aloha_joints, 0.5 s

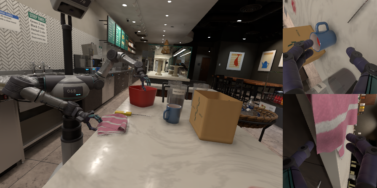R joints 100 18 58 106 1 46 -67, 428 44 868, 77 54 -34, 28 19 94, 43, tips 0 -28 96, 8 27 97, -8 27 97. L joints 170 23 -26 94 31 -34 -66, 399 362 1041, 73 -12 -67, -66 11 -74, 44, tips 0 28 96, 8 -27 97, -8 -28 97. Torso joints 228. Camera 1007 -164 1176, -76 61 -22, 61 79 8
[2.961, 0.398, -0.455, 1.635, 0.534, -0.591, -1.155, 0.53, 0.000, 0.028, 0.096, 0.008, -0.027, 0.097, -0.008, -0.028, 0.097, 1.743, 0.313, 1.015, 1.852, 0.018, 0.808, -1.164, 0.52, 0.000, -0.028, 0.096, 0.008, 0.027, 0.097, -0.008, 0.027, 0.097, 0.228]

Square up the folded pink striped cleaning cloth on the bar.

[2.960, 0.398, -0.455, 1.634, 0.534, -0.592, -1.155, 0.54, 0.000, 0.028, 0.096, 0.008, -0.026, 0.097, -0.008, -0.028, 0.097, 1.798, 0.310, 1.018, 1.860, 0.073, 0.791, -1.173, 0.38, 0.000, -0.021, 0.096, 0.008, 0.020, 0.097, -0.008, 0.020, 0.097, 0.228]
